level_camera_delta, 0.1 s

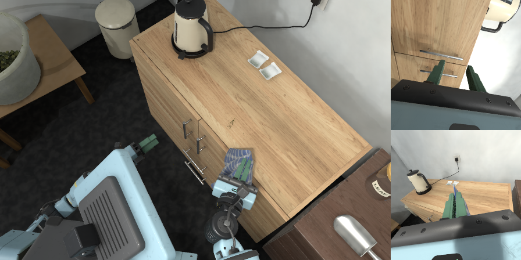R 127 957 311, 38 25 89, 92 -1 -39, 4. L -193 1340 541, 79 -3 61, -3 -100 -2, 50. Camera 1767, -2 92 40, 100 2 0

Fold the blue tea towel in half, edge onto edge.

R518498486500504500502 L500499500
